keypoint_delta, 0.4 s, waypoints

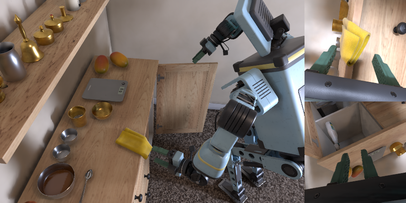R 224 739 1051, -64 76 -14, -11 -27 -96, 24. L 15 894 573, -85 14 50, 12 99 -7, 72. Camera 1687, 0 71 71, 100 0 0

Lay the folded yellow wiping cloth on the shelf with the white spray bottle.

R499501499500500501500500501 L470503520497500495497500495
